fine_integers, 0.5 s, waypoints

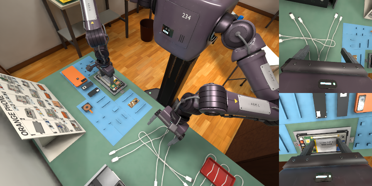R 383 -232 36, 0 0 -100, 2 -100 0, 80. L 451 223 126, 39 -15 -91, -3 -99 15, 110. Base. Camera 676 269 719, -43 -35 -83, -69 72 6
38338,-23225,3557,-31388,-273,-29,7992,45106,22333,12551,29229,30,6053,11000,0,0,0

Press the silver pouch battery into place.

36831,-27191,3776,-31389,-270,-21,7991,45071,22299,12575,29229,30,6054,11000,2,-5,3
